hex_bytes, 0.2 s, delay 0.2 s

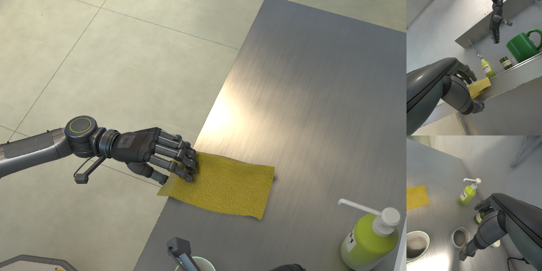R 73 746 135, 0 100 0, 93 0 38, 114, tips 18 -13 147, 25 124 148, 5 125 149, -15 125 145, -33 123 122. L -85 975 442, 80 49 -35, -49 87 11, 60, tips 18 -17 148, 25 -95 149, 5 -96 149, -15 -94 145, -32 -96 130. Camera 965, -3 87 49, 100 3 0

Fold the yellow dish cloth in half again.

8008008008008008000008008008008008008008008008008008008008008008008067CB7D38008008009938017DD8018008338008018278008008308017FF829800
